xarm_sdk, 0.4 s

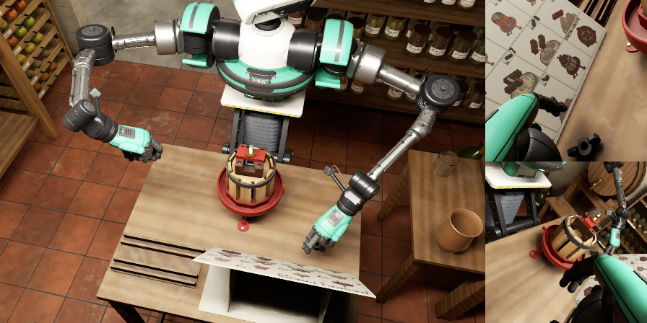R 423 -269 271, 0 0 -100, -34 94 0, 46, tips 15 16 124, 24 77 126, 7 77 125, -10 40 66, -21 39 60. L 459 259 68, 0 0 -100, -79 62 0, 96, tips 15 12 123, 24 -105 125, 7 -106 125, -10 -40 66, -21 -39 60. Base. Camera 1008 140 1146, -58 -12 -81, -21 98 0
right.set_servo_cartesian([422.8, -268.7, 271.0, 179.8, 0.1, -159.9])
right.set_gripper_position(406)
right.move_thumb(14.9, 16.2, 124.5)
right.move_index(23.6, 76.9, 125.6)
right.move_middle(6.6, 77.3, 125.4)
right.move_ring(-9.7, 40.4, 65.8)
right.move_little(-21.5, 38.8, 59.9)
left.set_servo_cartesian([458.9, 258.8, 68.4, -179.7, 0.1, -128.1])
left.set_gripper_position(850)
left.move_thumb(15.0, 12.2, 122.9)
left.move_index(23.7, -104.6, 124.7)
left.move_middle(6.6, -106.4, 125.3)
left.move_ring(-10.3, -39.9, 65.8)
left.move_little(-21.2, -39.0, 59.7)
base.move(0.0, 0.0, 0.0)

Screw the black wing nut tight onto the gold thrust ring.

right.set_servo_cartesian([422.8, -268.6, 271.1, 179.8, 0.1, -159.9])
right.move_thumb(15.0, 16.3, 124.5)
right.move_index(23.4, 77.5, 125.5)
right.move_middle(6.7, 76.6, 125.3)
right.move_ring(-9.7, 40.2, 65.1)
right.move_little(-21.3, 38.7, 59.9)
left.set_servo_cartesian([459.9, 257.0, 61.5, -179.7, 0.1, -128.0])
left.set_gripper_position(675)
left.move_thumb(15.0, -4.8, 124.2)
left.move_index(23.6, -92.2, 125.1)
left.move_middle(6.6, -93.7, 125.3)
left.move_ring(-10.4, -40.1, 65.5)
left.move_little(-21.6, -38.8, 59.9)
base.move(0.1, 0.1, 0.0)
